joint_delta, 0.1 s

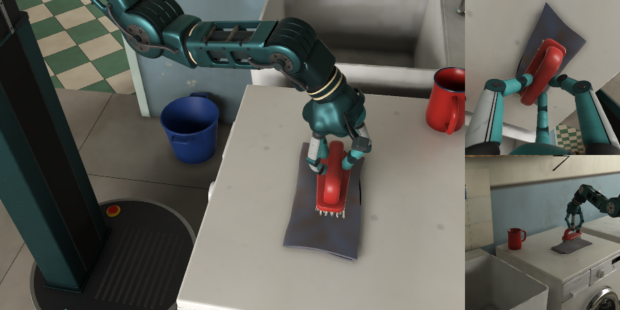R joints 19 43 62 13 -67 160, 645 -168 118, 0 0 -100, -100 -1 0, 29, tips 0 -27 153, 17 10 152, -18 11 151. Torso joints 755. Camera 672 -850 807, -20 68 -70, 97 22 -7

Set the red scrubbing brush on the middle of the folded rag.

R500497481503521494485t500514494i493489495m501493499
